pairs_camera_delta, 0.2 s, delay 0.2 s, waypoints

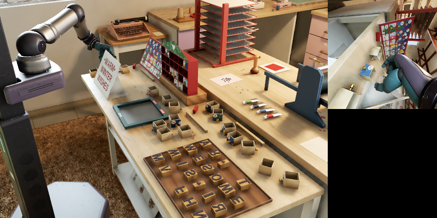R -323 -272 1979, 25 92 -30, 95 -17 25, 36, tips 15 12 125, 15 82 126, 6 44 75, -10 40 66, -21 39 59. Base. Camera 788, -3 -87 -49

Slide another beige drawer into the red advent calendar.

position x=-1 y=+7 z=+5 rotation rx=+0.2 ry=-0.1 rz=+0.0 grip=+1 thumb thumb_x=+0 thumb_y=+1 thumb_z=+0 index index_x=+0 index_y=-1 index_z=+0 middle middle_x=+0 middle_y=+0 middle_z=+0 ring ring_x=+0 ring_y=+0 ring_z=+0 little little_x=+0 little_y=+0 little_z=+0 | base forward=+0 left=+0 turn_left=+0.0
